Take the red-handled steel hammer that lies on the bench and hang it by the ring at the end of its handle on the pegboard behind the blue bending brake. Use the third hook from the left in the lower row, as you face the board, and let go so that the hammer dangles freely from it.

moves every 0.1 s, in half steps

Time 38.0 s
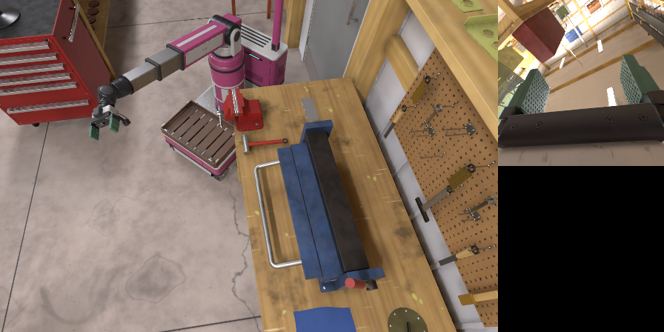C561 R350751422513507401591460509094e357752491

R500498500
R504498498500498504500
R512500495501496508500
R531504486503492518500
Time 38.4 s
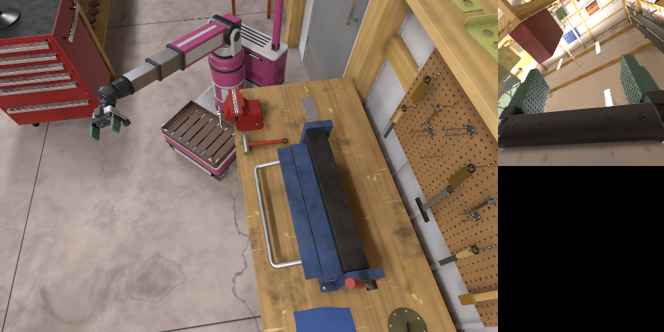C561 R352751422514508401592463510094e358752490

R550506480504488532497
R574508471504482548500
R593510467506476561495
R607510466505470567500
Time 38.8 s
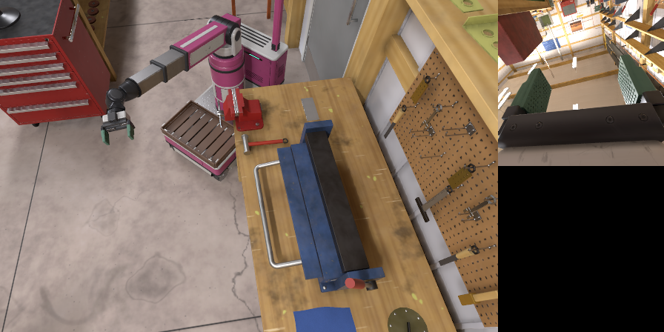C561 R365753416522516404598492521089e367750484

R606510470503468568500
R606510474501466570500
R606508478499464570497
R604506481499462568507
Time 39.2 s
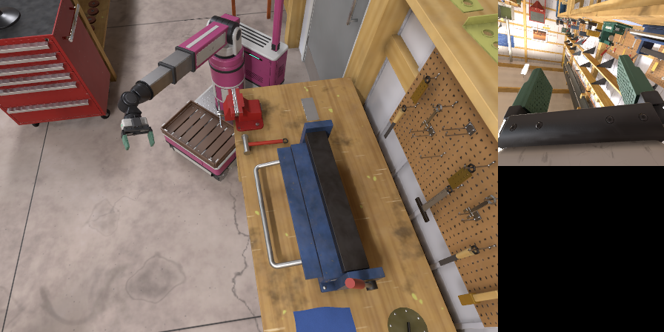C561 R390755410533532411578543545086e382746477

R601504485497462566500
R599504487495460564500
R597504491495460564496
R595502495495458564500
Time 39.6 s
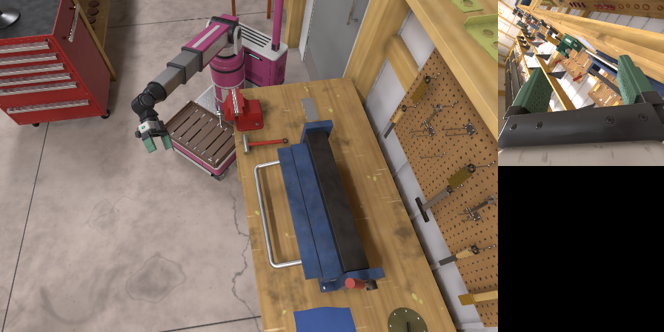C561 R411756408538547420535572559086e397741470

R594500499493456564495
R592500501494454562505
R588500502494454560490
R586498506494452560500
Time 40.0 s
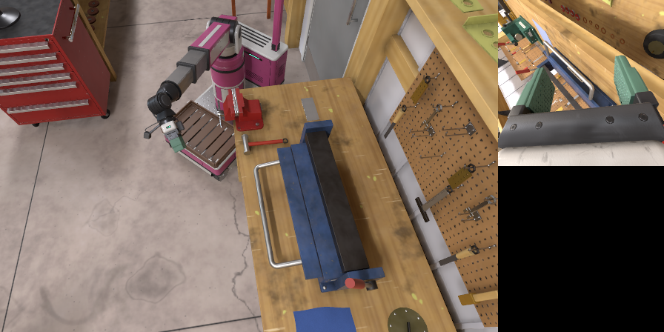C561 R430757408539560430481579558076e414736466

R586496508494452560500
R583498512494450558500
R581498514494448556500
R577498516494448556500
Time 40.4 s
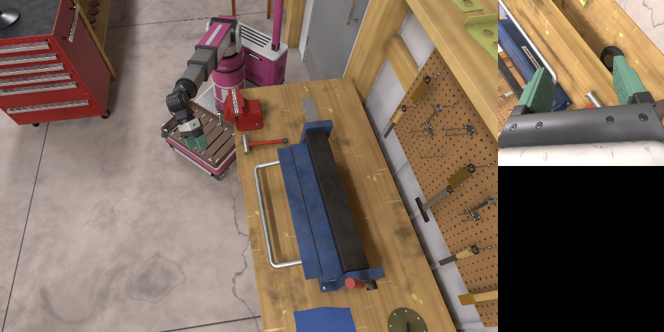C561 R447757411534573440433563539076e431730464

R577496516496446554500
R575496519496446554503
R573496521496444552496
R571496523498444552500
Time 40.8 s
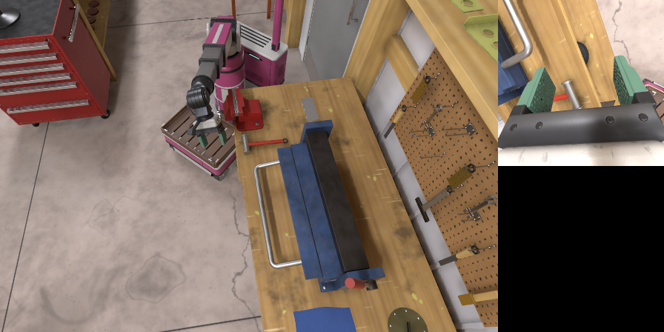C561 R463757415525583450405532504072e448726463

R571496523500442550493
R568496525502442550500
R566498527502440548500
R564498529504440548500
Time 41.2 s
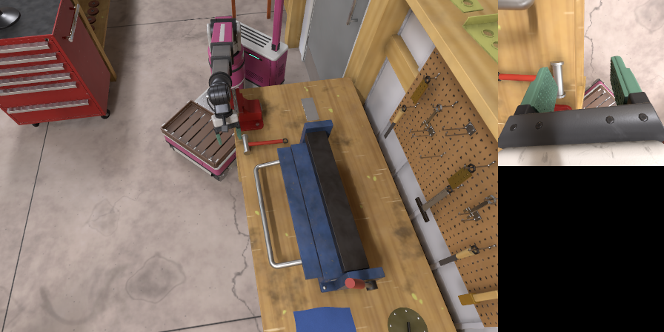C561 R477756420513590459407497464070e466722463

R564500531506440549496
R564500531509440547500
R562502533511440545500
R558502532513442543500
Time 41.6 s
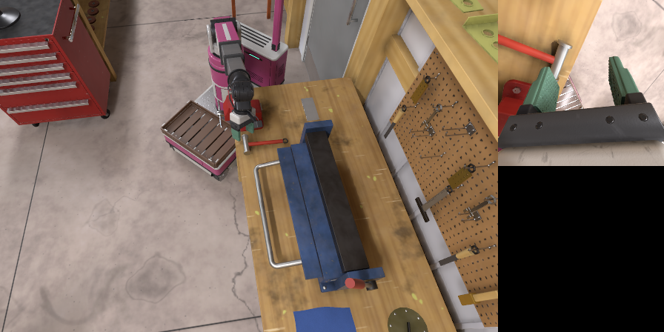C561 R490757427497594467436473428066e484720465

R554502532513446541497
R550504530515450537500
R546506527516452533500
R542506525516456529500
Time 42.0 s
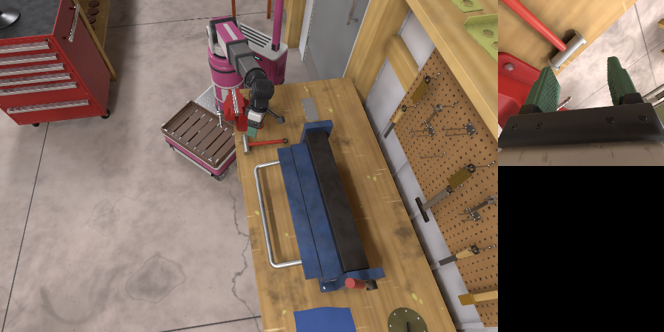C561 R501758433483595473473470409063e501721468

R538506525516460527500
R534506525516464525500
R532506524516466523497
R529506520515470521500
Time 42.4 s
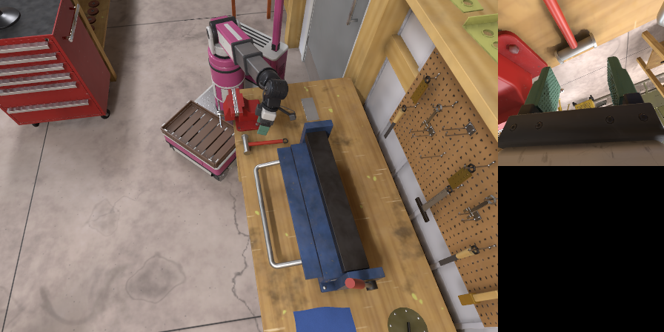C561 R508760438472593478503478402060e512723470

R523504516511476517500
R515502511507484511500
R509502509506490506500
R504500504
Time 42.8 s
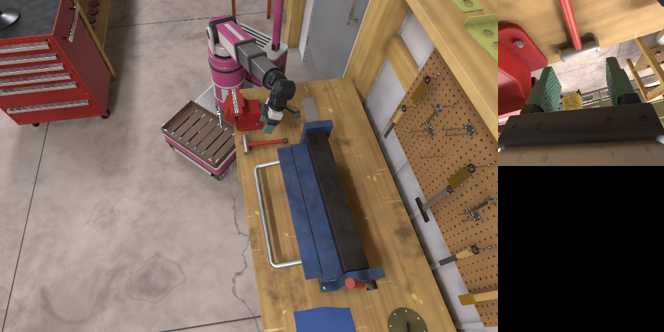C561 R512761440467592480515484402060e518725471

hold
R498496500500500500500
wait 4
R496496502
hold
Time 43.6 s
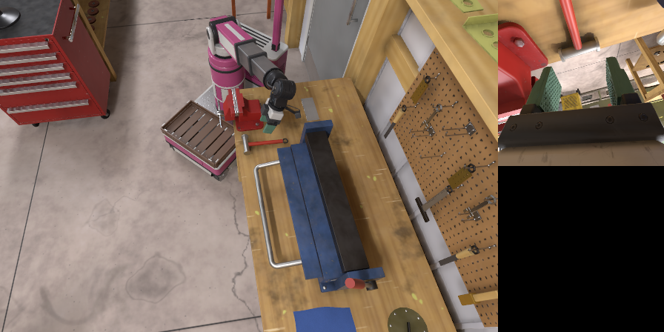C561 R512761440467592480515484402060e519725471

R496496500
hold
hold
R494514500500500500495
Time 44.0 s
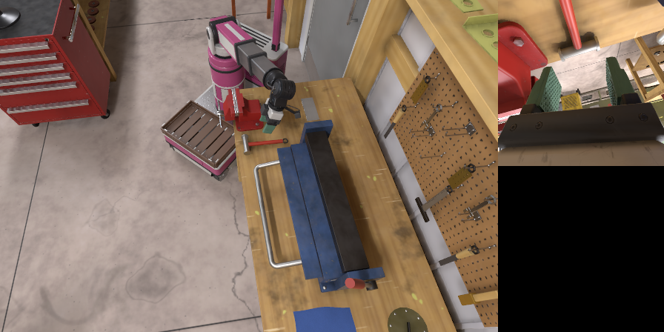C561 R512761440467592480515484402060e519725471

R492534497500500500485
R488558495
R486572495500500500475
R486576495
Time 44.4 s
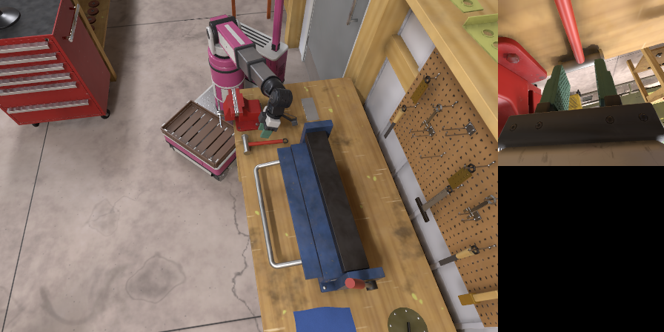C561 R510774439466592480515484402035e517735471

R486574493500500500494
R488562493
R488550495500500498497
R490538497
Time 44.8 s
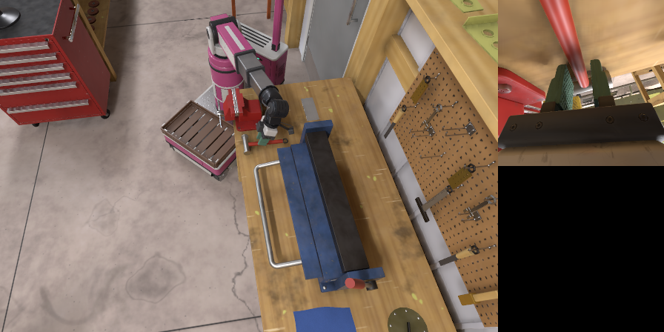C561 R508787437467592480515484402026e515747470

R492528497
R496516498
R496508500
hold
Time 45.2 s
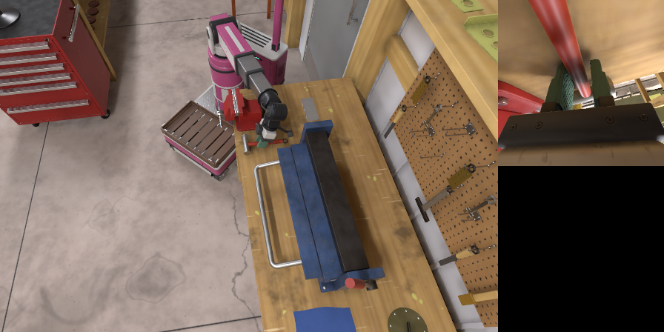C561 R507790437467592480515484402026e514751470

hold
R498498500500500500474
hold
hold
hold
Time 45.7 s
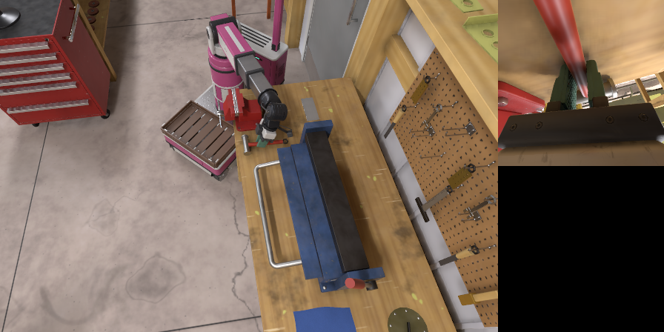C561 R507790437467592480515484402017e514751469

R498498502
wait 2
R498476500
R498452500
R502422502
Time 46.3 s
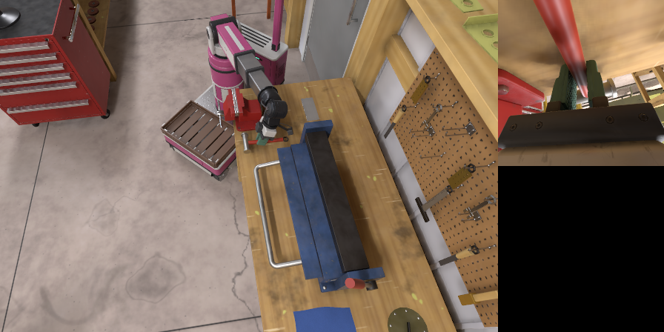C561 R507785437467592480515484402017e514747469

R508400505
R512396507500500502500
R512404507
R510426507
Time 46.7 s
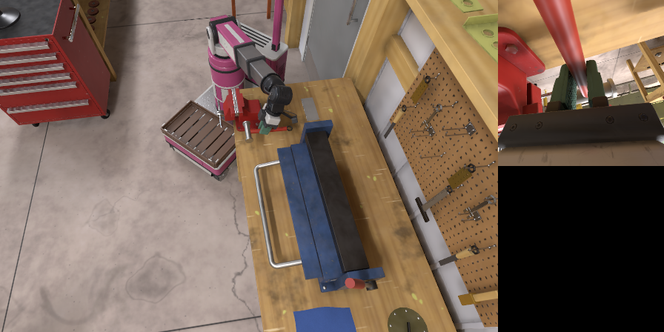C561 R510765438467592480515484402017e516730470

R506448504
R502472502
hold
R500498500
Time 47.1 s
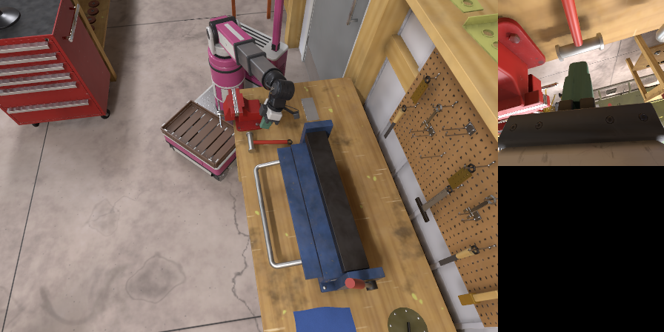C561 R510760439466592480515485402000e517724470

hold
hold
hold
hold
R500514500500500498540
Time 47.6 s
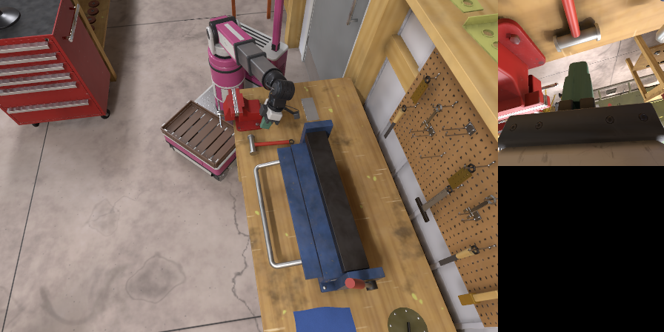C561 R511761439466592480515484402000e518724470

R504534498500500496540
R508558495500502494540
R511572493500502494506
R507578492500502494500
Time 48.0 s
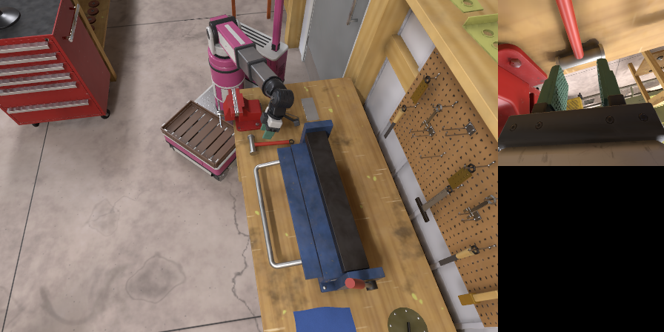C561 R513774437470593481513484402038e518734469

R502578494500500496490
R496566496
R492554495500500498496
R492538495
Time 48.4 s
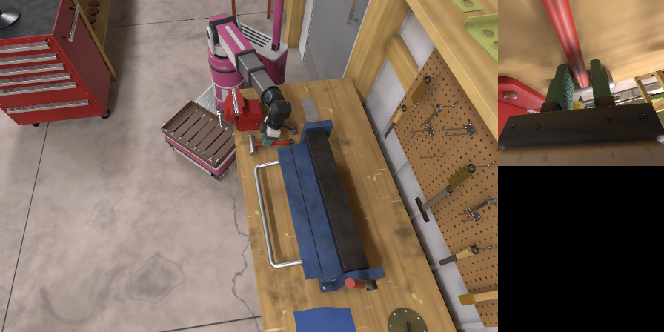C561 R512787436471594481513484402026e517746468

R494528498
R494516500
R496508500
hold
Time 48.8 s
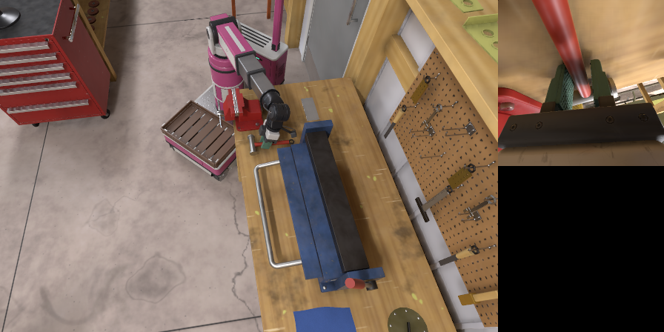C561 R512790436471594481513484402026e516750468

R498500500500500500474
hold
hold
hold
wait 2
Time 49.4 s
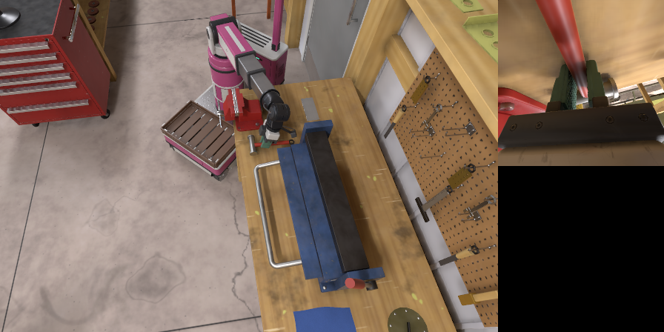C561 R512791436471594481513484402017e516750468

R498478500
R498452500
R502420502
R508402505
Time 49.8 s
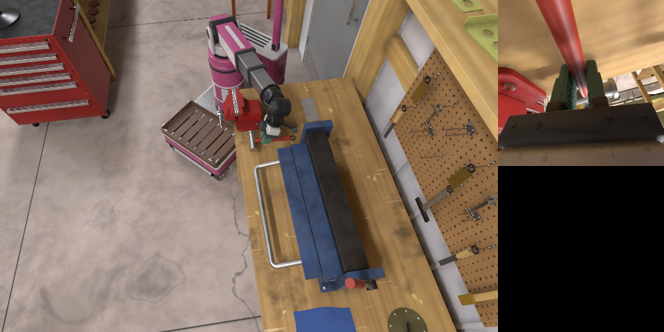C561 R512780436471594481513484402017e517743468

R512396507
R512404507
R510424507
R508448505
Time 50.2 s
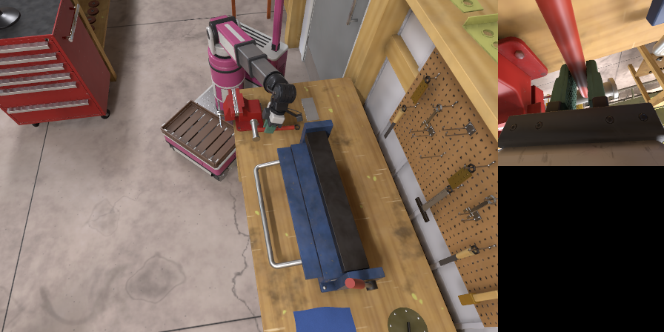C561 R515763438471594481513484402017e519726468

R504472504
R500488502
hold
hold
R508478507500504496500
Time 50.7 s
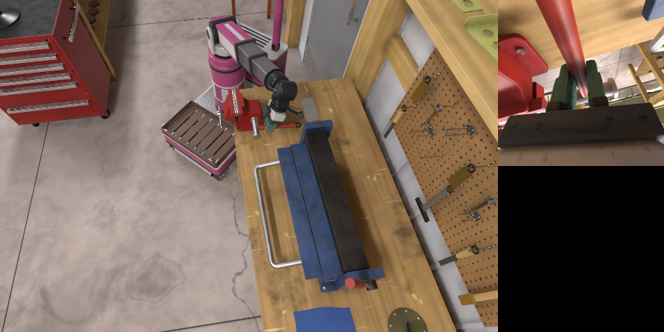C561 R515761438471594481513484402017e520724469

R519460511499506492500
R535438517497510486500
R547426515497514482500
R562418506498516478500
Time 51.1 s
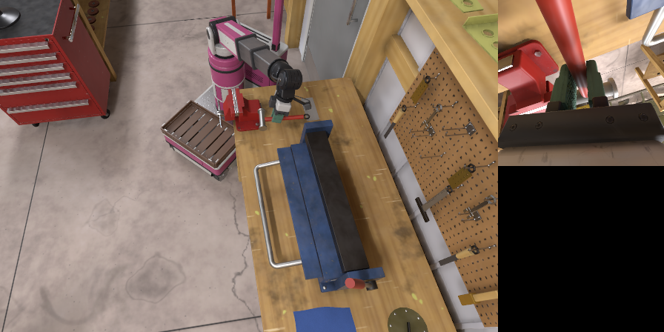C561 R522750441479596482504482402017e523713471

R573418493498516478500
R580424480498516476500
R583432468498518476500
R585442458496518476500
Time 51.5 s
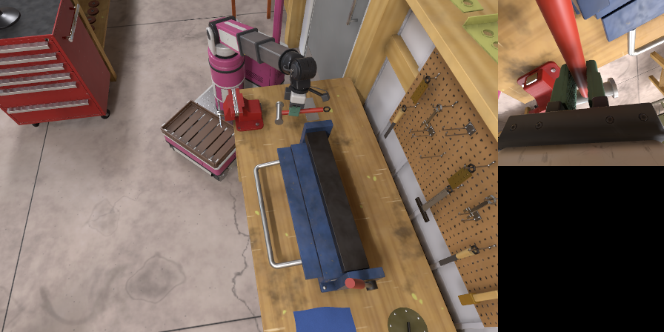C561 R541734436494598482487481403017e532699466

R588450450496518476500
R586458442496518476500
R587464436496518476500
R587472434496518474500
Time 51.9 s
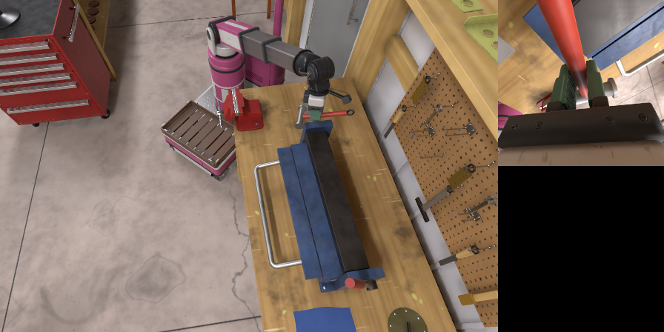C561 R559726424509597479471482406017e543691456

R587478432496518474500
R585482430496518474500
R585486428496518474500
R583492428496518474500
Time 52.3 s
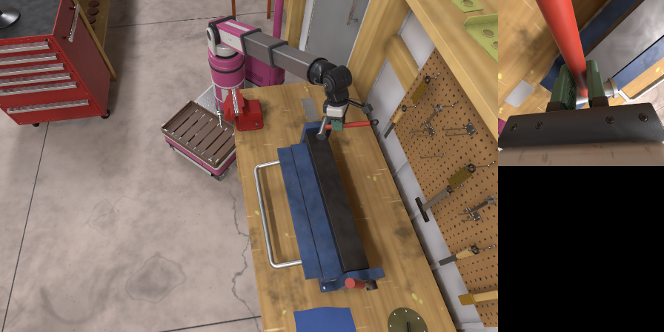C561 R578724410523594474456487411017e553689444

R585498430496518474500
R587502432496518474500
R587504434496520474500
R578510442496518476500
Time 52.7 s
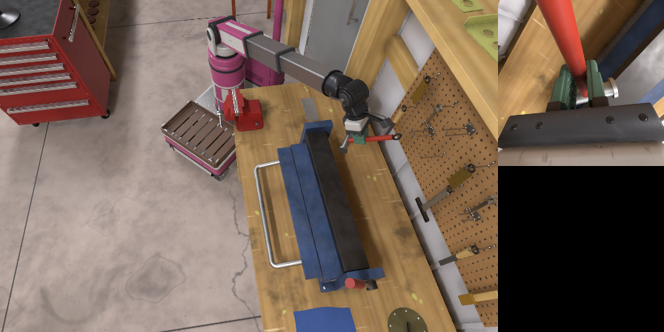C561 R596725396536588468443494418017e565691433

R568514451497516480500
R551510466497512484500
R536506479497508488500
R517502491
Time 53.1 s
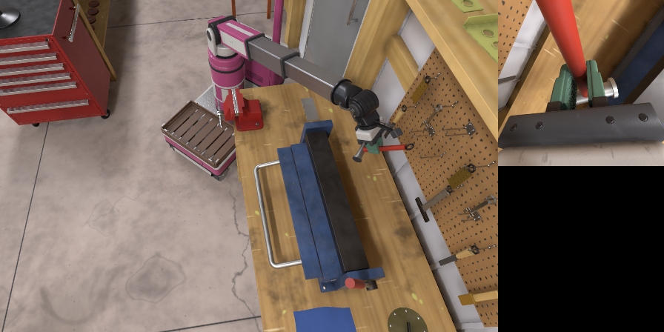C561 R607728390543583464436499423017e573696427

R504500498
hold
hold
R510510505500498500500
R523528510500494500500
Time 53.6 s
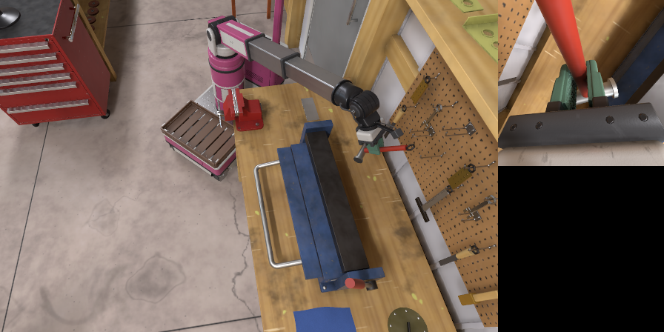C561 R608729390543583464437499423017e574698427

R539548517500490500500
R547558521500490502500
R555566522500488502500
R555566522500488502500
